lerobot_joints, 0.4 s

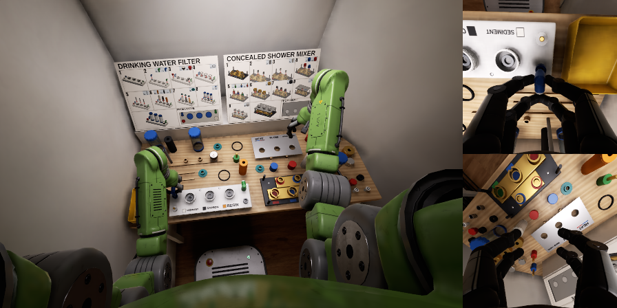R joints 18 -4 71 45 122 145 53, 511 -339 220, 0 0 -100, 63 78 0, 58, tips 18 -37 147, 18 37 147, -18 37 147, -18 -37 147. L joints 1 -14 23 99 131 133 40, 413 201 80, 5 0 -100, 1 100 0, 12, tips 18 13 145, 18 -14 145, -18 -5 146, -18 5 145. Torso joints 828. Base. Camera 98 -9 839, 51 -6 -86, -12 -99 0
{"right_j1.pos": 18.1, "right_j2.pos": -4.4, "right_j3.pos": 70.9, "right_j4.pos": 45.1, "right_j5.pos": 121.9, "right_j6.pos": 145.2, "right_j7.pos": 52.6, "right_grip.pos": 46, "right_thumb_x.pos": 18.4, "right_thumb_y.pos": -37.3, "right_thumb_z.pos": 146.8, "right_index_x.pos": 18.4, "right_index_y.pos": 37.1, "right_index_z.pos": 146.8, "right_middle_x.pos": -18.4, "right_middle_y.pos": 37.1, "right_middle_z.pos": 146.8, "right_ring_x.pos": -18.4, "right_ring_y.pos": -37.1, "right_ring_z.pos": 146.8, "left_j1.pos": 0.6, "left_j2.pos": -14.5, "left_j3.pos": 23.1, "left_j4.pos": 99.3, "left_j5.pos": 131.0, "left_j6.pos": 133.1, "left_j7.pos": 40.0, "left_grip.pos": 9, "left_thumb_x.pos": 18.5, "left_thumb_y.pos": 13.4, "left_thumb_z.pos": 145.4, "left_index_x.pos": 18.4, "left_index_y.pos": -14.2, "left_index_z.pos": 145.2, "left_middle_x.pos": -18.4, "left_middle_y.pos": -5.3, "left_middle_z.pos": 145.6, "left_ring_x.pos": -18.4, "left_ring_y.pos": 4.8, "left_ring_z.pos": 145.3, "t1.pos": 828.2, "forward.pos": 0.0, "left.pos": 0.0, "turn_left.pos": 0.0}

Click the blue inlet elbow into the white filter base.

{"right_j1.pos": 18.1, "right_j2.pos": -4.6, "right_j3.pos": 71.3, "right_j4.pos": 45.1, "right_j5.pos": 121.8, "right_j6.pos": 145.4, "right_j7.pos": 52.5, "right_grip.pos": 46, "right_thumb_x.pos": 18.4, "right_thumb_y.pos": -37.6, "right_thumb_z.pos": 146.8, "right_index_x.pos": 18.4, "right_index_y.pos": 37.5, "right_index_z.pos": 146.8, "right_middle_x.pos": -18.4, "right_middle_y.pos": 37.5, "right_middle_z.pos": 146.8, "right_ring_x.pos": -18.4, "right_ring_y.pos": -37.5, "right_ring_z.pos": 146.8, "left_j1.pos": 0.8, "left_j2.pos": -15.3, "left_j3.pos": 23.4, "left_j4.pos": 100.1, "left_j5.pos": 130.9, "left_j6.pos": 133.3, "left_j7.pos": 39.7, "left_grip.pos": 0, "left_thumb_x.pos": 18.5, "left_thumb_y.pos": -4.5, "left_thumb_z.pos": 137.4, "left_index_x.pos": 17.4, "left_index_y.pos": 9.7, "left_index_z.pos": 135.2, "left_middle_x.pos": -18.4, "left_middle_y.pos": 18.6, "left_middle_z.pos": 131.7, "left_ring_x.pos": -18.4, "left_ring_y.pos": -18.9, "left_ring_z.pos": 131.4, "t1.pos": 827.8, "forward.pos": -0.1, "left.pos": -0.1, "turn_left.pos": 0.0}
